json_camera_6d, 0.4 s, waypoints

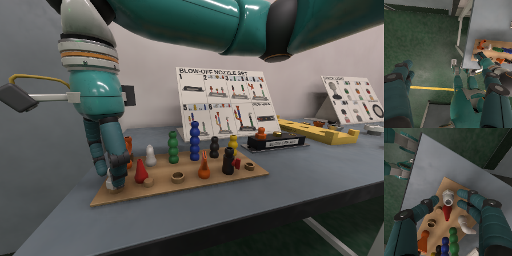R -127 69 207, 0 97 26, -70 -18 69, 33, tips 0 -26 145, 12 25 146, -12 25 146. L -335 -219 140, 0 97 26, 96 -7 26, 126, tips 0 75 145, 12 -74 147, -12 -74 147. Base. Head -16 15. Camera 162, 0 -97 -26
{"right": {"position": [-0.127, 0.069, 0.207], "rotation": [-0.716, 0.185, -0.673, -0.698, -0.184, 0.692], "gripper": 0.033, "thumb": [0.000, -0.026, 0.145], "index": [0.012, 0.025, 0.146], "middle": [-0.012, 0.025, 0.146]}, "left": {"position": [-0.335, -0.219, 0.140], "rotation": [-0.271, -0.247, 0.930, 0.963, -0.069, 0.262], "gripper": 0.126, "thumb": [0.000, 0.075, 0.145], "index": [0.012, -0.074, 0.147], "middle": [-0.012, -0.074, 0.147]}, "base": [0.000, 0.000, 0.000], "head": [-0.273, 0.261]}

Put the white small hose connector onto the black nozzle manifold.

{"right": {"position": [-0.127, 0.077, 0.209], "rotation": [-0.717, 0.184, -0.673, -0.698, -0.185, 0.692], "gripper": 0.035, "thumb": [0.000, -0.027, 0.145], "index": [0.012, 0.025, 0.147], "middle": [-0.012, 0.025, 0.147]}, "left": {"position": [-0.335, -0.220, 0.140], "rotation": [-0.271, -0.247, 0.930, 0.963, -0.069, 0.262], "gripper": 0.126, "thumb": [0.000, 0.075, 0.145], "index": [0.012, -0.074, 0.147], "middle": [-0.012, -0.074, 0.147]}, "base": [0.000, 0.000, 0.000], "head": [-0.273, 0.260]}
